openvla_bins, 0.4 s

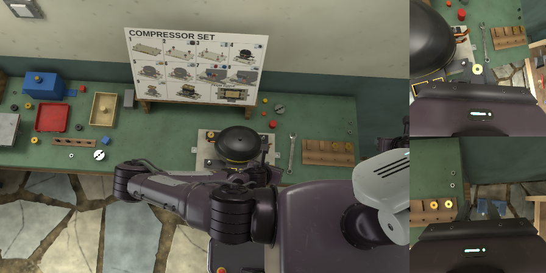R 650 20 1303, 6 -9 99, 100 3 -6, 38. L 232 104 1244, 41 -11 91, 89 27 -37, 24. Base. Camera 1339, 0 -32 -95

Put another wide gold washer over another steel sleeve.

106 128 136 135 126 129 89 68 148 118 120 127 137 52 128 128 128
